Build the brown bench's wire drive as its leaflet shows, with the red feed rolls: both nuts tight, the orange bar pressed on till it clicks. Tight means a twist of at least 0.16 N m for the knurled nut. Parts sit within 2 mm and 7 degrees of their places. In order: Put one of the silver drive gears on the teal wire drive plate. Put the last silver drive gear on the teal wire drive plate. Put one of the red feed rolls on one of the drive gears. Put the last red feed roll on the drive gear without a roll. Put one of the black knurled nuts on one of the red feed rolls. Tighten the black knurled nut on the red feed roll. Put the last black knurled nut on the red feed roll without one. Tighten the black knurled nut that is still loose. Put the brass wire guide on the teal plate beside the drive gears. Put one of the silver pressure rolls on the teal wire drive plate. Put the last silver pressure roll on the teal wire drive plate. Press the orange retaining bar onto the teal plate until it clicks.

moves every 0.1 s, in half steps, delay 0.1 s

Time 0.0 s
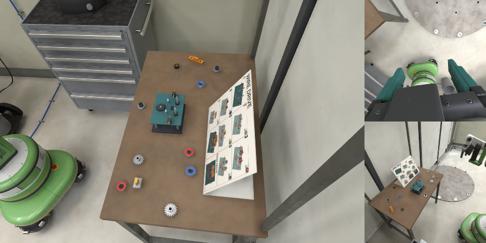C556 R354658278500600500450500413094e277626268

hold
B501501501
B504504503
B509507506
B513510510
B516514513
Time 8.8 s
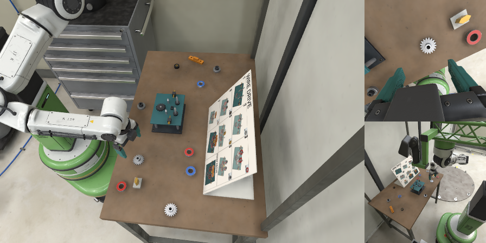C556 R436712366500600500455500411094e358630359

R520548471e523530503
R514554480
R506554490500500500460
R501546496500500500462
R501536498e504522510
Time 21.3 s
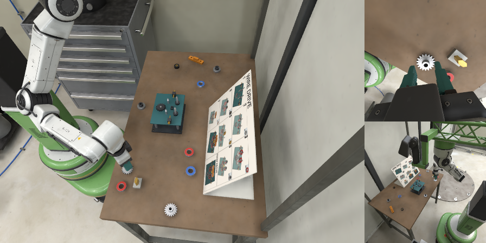C556 R430723351500600500560500420040e356664389

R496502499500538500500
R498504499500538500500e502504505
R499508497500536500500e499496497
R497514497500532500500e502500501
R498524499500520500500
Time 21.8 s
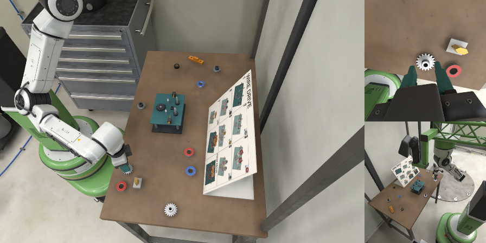C556 R430725351500600500529500404040e356663388

R499532502
R500530500
R500522500
hold
hold
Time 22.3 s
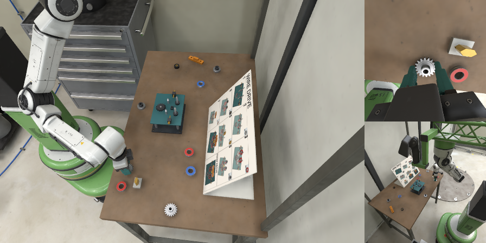C556 R430732351500600500523500403040e357665390

R500500500
R500500500500500500460
hold
hold
hold
hold
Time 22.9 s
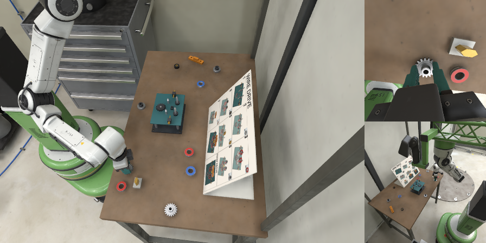C556 R430732351500600500523500403027e357665390

hold
hold
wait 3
R500484500
R502466501500496500500
R504446506500474500500
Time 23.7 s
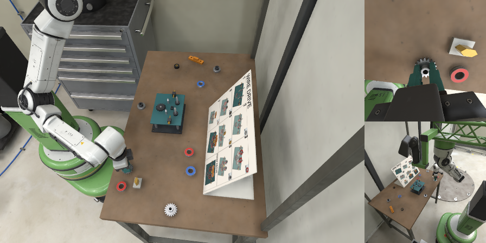C556 R430731351500600500523500403019e357665390

R509434516500448500500
R515438527502424501500e488456454
R524450537502406501500e495454448
R526462543500396500500e500450446
R526470543501394498500e504448446
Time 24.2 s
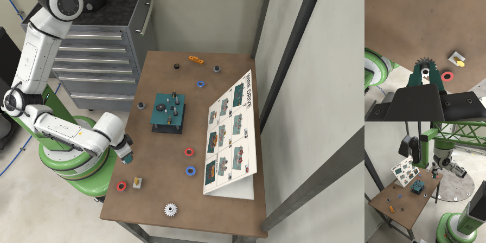C556 R433716356500600500570500428019e354655380

R524474542501396498500e512448447
R523474539500396500500e519448447
R523474539500396500500e525448448
R522476537502396501500e529448449
R520476536502394501500e533448451
